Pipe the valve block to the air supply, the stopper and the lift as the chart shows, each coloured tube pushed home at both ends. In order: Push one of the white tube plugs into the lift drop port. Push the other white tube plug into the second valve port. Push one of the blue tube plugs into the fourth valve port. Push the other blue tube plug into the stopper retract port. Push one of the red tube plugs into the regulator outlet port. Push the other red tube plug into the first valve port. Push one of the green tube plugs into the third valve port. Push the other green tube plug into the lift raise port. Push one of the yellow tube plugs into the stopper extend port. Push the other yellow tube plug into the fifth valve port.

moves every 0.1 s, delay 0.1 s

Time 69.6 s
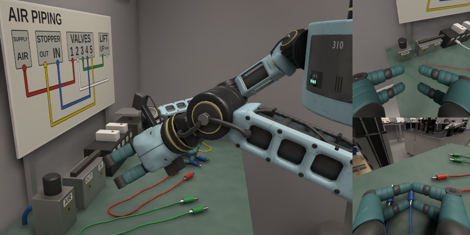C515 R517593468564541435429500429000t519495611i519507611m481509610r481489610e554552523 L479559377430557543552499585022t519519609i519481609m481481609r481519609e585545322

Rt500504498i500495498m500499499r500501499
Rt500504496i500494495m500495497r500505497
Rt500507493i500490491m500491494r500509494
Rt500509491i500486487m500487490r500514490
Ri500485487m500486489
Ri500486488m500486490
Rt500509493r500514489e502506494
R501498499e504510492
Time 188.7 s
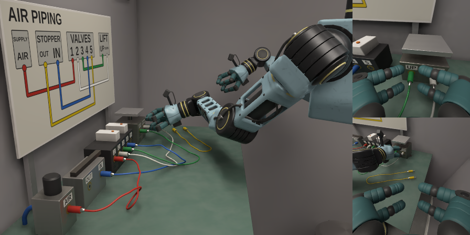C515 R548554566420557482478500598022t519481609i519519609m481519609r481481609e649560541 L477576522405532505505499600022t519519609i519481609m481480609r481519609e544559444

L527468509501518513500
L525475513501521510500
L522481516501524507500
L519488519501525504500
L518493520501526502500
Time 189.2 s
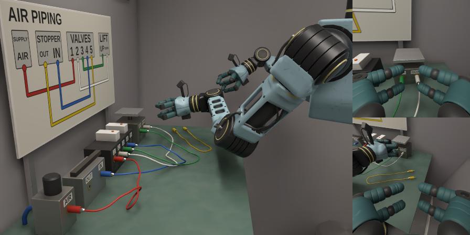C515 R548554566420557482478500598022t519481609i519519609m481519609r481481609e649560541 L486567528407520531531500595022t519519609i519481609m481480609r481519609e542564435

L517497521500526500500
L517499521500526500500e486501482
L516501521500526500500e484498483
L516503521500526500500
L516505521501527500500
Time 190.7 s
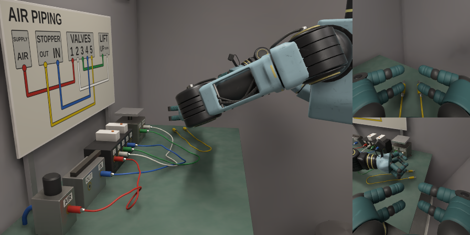C515 R548554566420557482478500598022t519481609i519519609m481519609r481481609e649560541 L507579554469527591595499532022t519519609i519481609m481480609r481519609e515535433

L483521501487505497500e506439538
L487516502488504498500e511461530
L493510501e510478521
L497506500495502499500
L500503499497501499500
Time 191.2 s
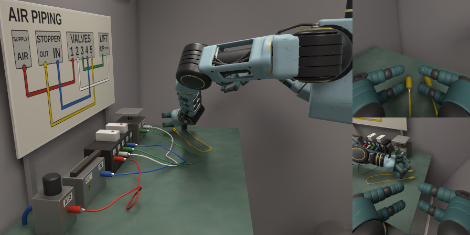C515 R548554566420557482478500598022t519481609i519519609m481519609r481481609e649560541 L503586555475539589596500527022t519519609i519481609m481480609r481519609e517519443

L500501499
hold
hold
hold
L503507499499497499500t500499500i500501500r500499500e512491517
L499508499500495500500t500496497i500507496m500506497r500494496e523482530
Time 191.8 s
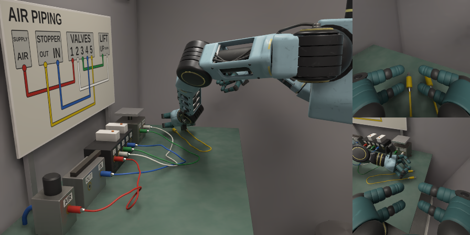C515 R548554566420557482478500598022t519481609i519519609m481519609r481481609e649560541 L503586555476541588596500527022t519519609i519481609m481480609r481519609e518518445

L495512500501494501500t500496500i500504500m500504500r500496500e526486530
L492512500501494501500t500495498i500507496m500507497r500493497
L493513499t500499502i500500502m500501502r500500502
L496512499t500497498i500506497m500505497r500495497
L499508498500498500500t500501501i500498502m500499502r500502502
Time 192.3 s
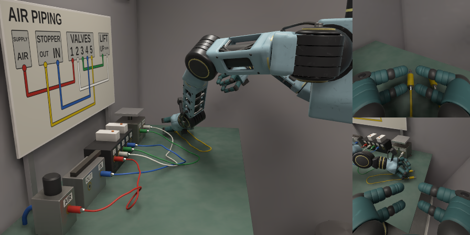C515 R548554566420557482478500598022t519481609i519519609m481519609r481481609e649560541 L501591555470540587595499533011t519515608i519487608m481486608r481514608e525517452

hold
Li500496502
Lm500497502
Lr500502502
Lm500497502r500503502
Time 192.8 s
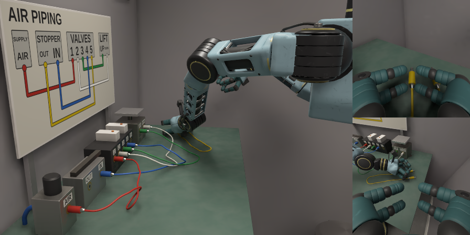C515 R548554566420557482478500598022t519481609i519519609m481519609r481481609e649560541 L501593555469540586594500534014t519515609i519485609m481486608r481514608e525517453

Lt500495501i500505501m500503502r500497502
L500500499t500495500i500505500m500504501r500496501
Lt500495500i500505500
L500500499t500495500i500505500m500505500r500495500
Lt500495500i500505500m500505500r500495500
Lt500495500i500505500m500505500r500495500
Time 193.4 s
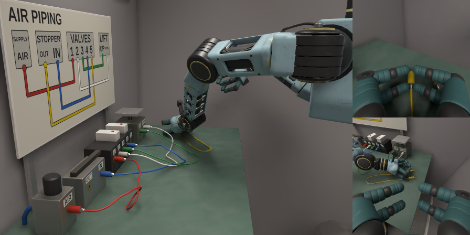C515 R548554566420557482478500598022t519481609i519519609m481519609r481481609e649560541 L501593555469540586594500534001t519508609i519491609m481490609r481510609e525517453

Lt500495500i500505500m500500499r500500499
Lt500495500i500505500m500500499
Lt500494499i500506499
Lt500498498i500503498m500501499r500499499
Lt500496496i500506495m500505498r500495498
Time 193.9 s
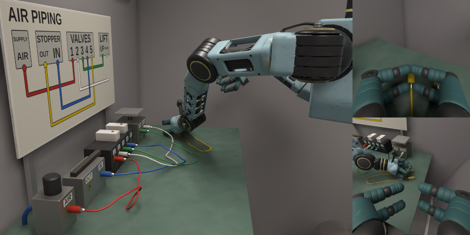C515 R548554566420557482478500598022t519481609i519519609m481519609r481481609e649560541 L501593555469540586594500534000t519505611i519493612m481490609r481510609e525517453

Lt500493493i500511490m500509494r500490494
Lt500490491i500515487m500513490r500486490
L501499499500501500500m500514490
L501498499500503500500
L502495499500506500500t500491493
L503492499500510500500m500514489r500486489e487505486
L503487499500513500500e480511477
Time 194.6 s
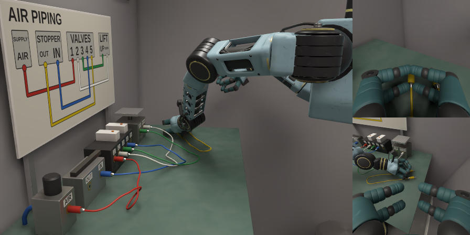C515 R548554566420557482478500598022t519481609i519519609m481519609r481481609e649560541 L502592555472541587595500531000t519504609i519494610m481490610r481510610e524517451

L502476498503514501500e476510471
L501464498507512502500e476506469
L500457497511503503500e483493479
L500456496513493503500e490487489
L499459493513484503500e494486493
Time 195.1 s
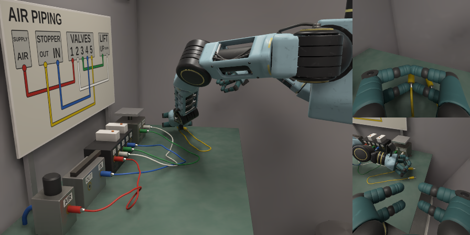C515 R548554566420557482478500598022t519481609i519519609m481519609r481481609e649560541 L502582555482535592598500519000t519504609i519494610m481490610r481510610e516516443

L499465488512480503500e494494492
L501470478510478503500e485528469
L498472468508477504500e483550455
L493473453506477503500e482554444
L489473440504478503500e486544443
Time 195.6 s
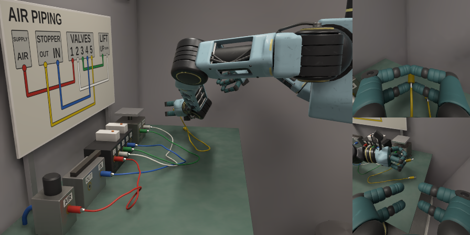C515 R548554566420557482478500598022t519481609i519519609m481519609r481481609e649560541 L503569549458521588590499543000t519504609i519494610m481490610r481510610e511524432

L490476431503481503500e488528443
L493479427502483502500e490517445
L494481426501484502500e492508447
L494483426501484501500e494502450
L492484426501483501500
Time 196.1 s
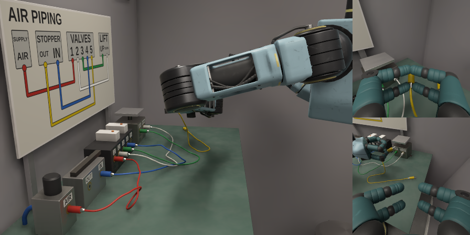C515 R548554566420557482478500598022t519481609i519519609m481519609r481481609e649560541 L499561523438518576578500563000t519504609i519494610m481490610r481510610e507530410

L490486427501482500500
L488490427501480500500
L486493427500479500500e502496461
L483497427500478501500e504496463
L481501428500477501500e505496465
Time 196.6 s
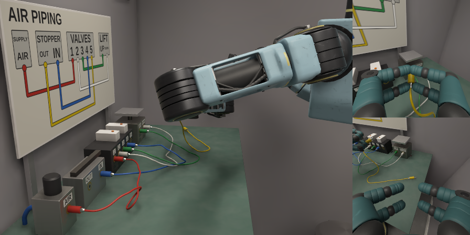C515 R548554566420557482478500598022t519481609i519519609m481519609r481481609e649560541 L494556496422518560561500579000t519504609i519494610m481490610r481510610e507529393

L479503429500476500500e506496465
L476504429500476500500e508495467
L475504430500477500500e509493466
L475504430500477501500e510492465
L475504429500478501500e513491464
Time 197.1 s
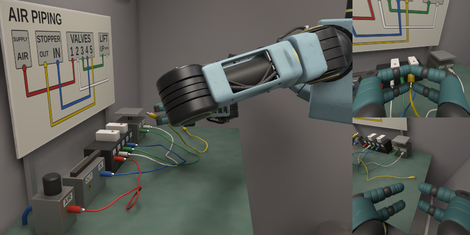C515 R548554566420557482478500598022t519481609i519519609m481519609r481481609e649560541 L485557468408518535536500593000t519504609i519494610m481490610r481510610e510527379

L475504429500479500500e515488463
L475504429500481500500e518485462
L476503429500482500500
L478503428500483500500
L480503427500484500500
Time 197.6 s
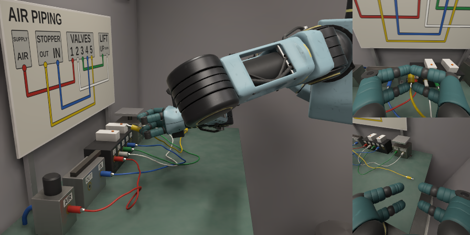C515 R548554565420557482478500598022t519481609i519519609m481519609r481481609e649560541 L475559441402518511511500599000t519504609i519494610m481490610r481510610e517521364

L482503427500485501500
L483504427500488501500
L482506429
L482510432500498500500
L486515451500507499500e535475473
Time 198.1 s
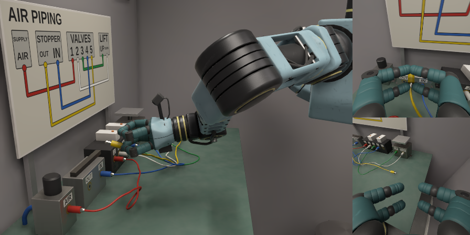C515 R548554565420557482478500598022t519481609i519519609m481519609r481481609e649560541 L467561414402517496496500600000t519504609i519494610m481490610r481510610e529511350

L493520475500515497500e526483483
L499528496499518493500e515493491
L504536508499517488500e505497497
L505540510498512485500
L503539508498507484500
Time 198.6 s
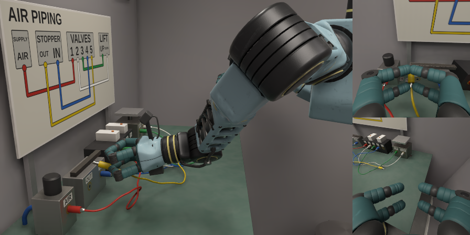C515 R548554565420557482478500598022t519481609i519519609m481519609r481481609e649560541 L465571407404524512513500599000t519504609i519494610m481490610r481510610e535507345

L501533505498504486500
L499526503498502488500
L499517502
L499510501499500495500
hold
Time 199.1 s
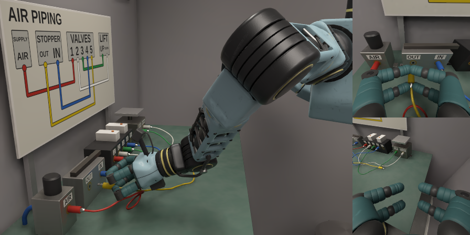C515 R547554565420557482478500598022t519481609i519519609m481519609r481481609e649560541 L464582409409539516517500598000t519504609i519494610m481490610r481510610e532509347

hold
L501500500
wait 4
L502499501
hold
hold
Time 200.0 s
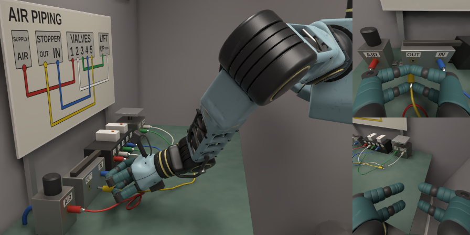C515 R548554565420557482478500598022t519481609i519519609m481519609r481481609e649560541 L464583409410540516517500599000t519504609i519494610m481490610r481510610e532509347

hold
L498499502
L494499504500499500500t500488489i500518482m500518483r500482483
L492498506t500487488i500520480m500520481r500480481
L492498506
L492498504500499500500i500520480m500520480
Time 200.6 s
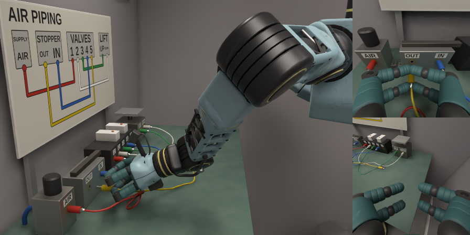C515 R548554565420557482478500598022t519481609i519519609m481519609r481481609e649560541 L463583411410541515517500599000t519503609i519494610m481491610r481510610e531510348

L493499502r500480480
L494499502
L494500501
L494500501
L494499500
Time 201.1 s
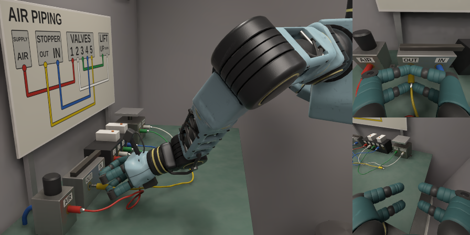C515 R548554565420557482478500598022t519481609i519519609m481519609r481481609e649560541 L460583412410541514516500599000t519503609i519494610m481491610r481510610e530511349

L495499501
L495499501
L494499501
L492500501
L491500501
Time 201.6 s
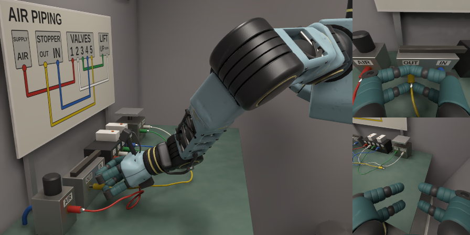C515 R548554565420557482478500598022t519481609i519519609m481519609r481481609e649560541 L458583412410541514516500599000t519503609i519494610m481491610r481510610e529511350

L491501502
L490500502m500520481
L488501502
L488501501
L489502501
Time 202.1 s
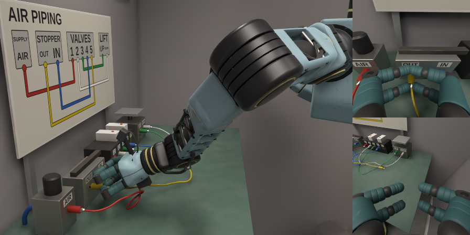C515 R548554565420557482478500598022t519481609i519519609m481519609r481481609e649560541 L457583412410541514516500599000t519503609i519494610m481491609r481510610e528512350

L493501500
L499500500
L503498499
L504498499r500480481
hold
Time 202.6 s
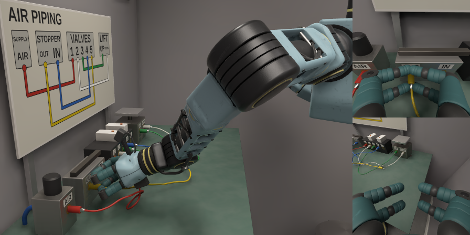C515 R547554565420557482478500598022t519481609i519519609m481519609r481481609e649560541 L456583412410541514516500599000t519503609i519494610m481490609r481510609e528512350

L504499500
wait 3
L502499500t500490490i500518483m500518483r500482483
L500499500t500499496i500507491m500508491r500491491
Lt500511500i500492498m500496498r500504498
Lt500512500i500487499m500491499r500509499
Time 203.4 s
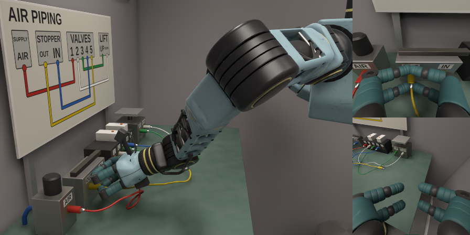C515 R547554565420557482478500598022t519481609i519519609m481519609r481481609e649560541 L456583412410541514516500599000t519505608i519494609m481490609r481510610e528512350

Lt500512501i500487501m500489500r500511500
L502498500m500492501r500508501
L509491499501502503500t500504501m500497501r500503501
L517481500501505506500
L526472504502510509500
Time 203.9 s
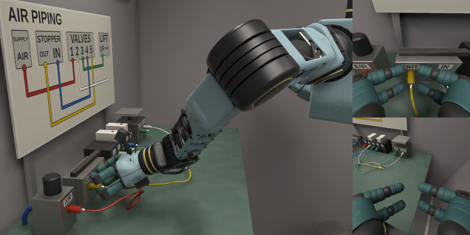C515 R547554565420557482478500598022t519481609i519519609m481519609r481481609e649560541 L456582412409540515516500599021t519519609i519481609m481481609r481519609e530511349

L531467511503514511500
L534469523503519509500
L534474536502523506500
L533482547501525502500e509496494
L531488554499526499500
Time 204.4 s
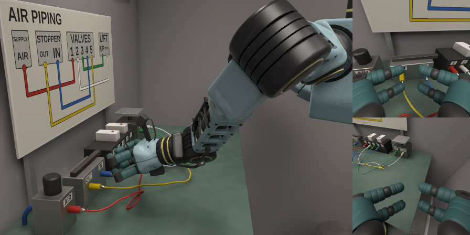C515 R548554565420557482478500598022t519481609i519519609m481519609r481481609e649560541 L468571419411529535537500593022t519519609i519481609m481481609r481519610e536505345

L529493558498527497500
L529495560498527496500
L529497561498527497500
L529498562498528497500
L529500562499528499500
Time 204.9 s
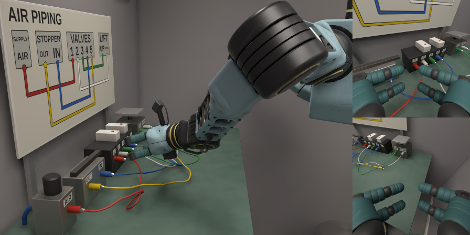C515 R548554565420557482478500598022t519481609i519519609m481519609r481481609e649560541 L479569442428533561565500576022t519519609i519481609m481481609r481519610e532508347

L530501562500528500500
L530503561502527501500
L530504560503527501500
L530505560504527502500
L530506559504527502500
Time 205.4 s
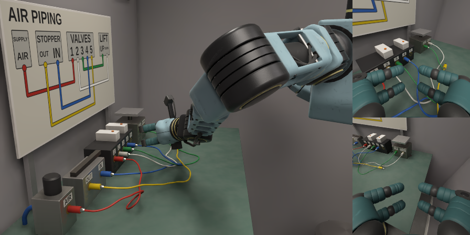C515 R548554565420557482478500598022t519481609i519519609m481519609r481481609e649560541 L490570465454533582587500549022t519519609i519481609m481481609r481519610e523515355

L530508558504527501500
L529511557503527501500
L526516553500526500500e479528538
L523522548497525500500e485534537
L517526538493520499500e495541529
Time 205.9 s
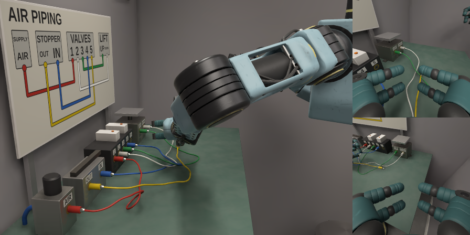C515 R548554565420557482478500598022t519481609i519519609m481519609r481481609e649560541 L501574487484529595599500516022t519519609i519481609m481481609r481519610e515526368

L511529527490515499500e503543522
L504527515490510499500e505535516
L501522508491506500500e503523512
L501514504494504500500e501513509
Le500506506
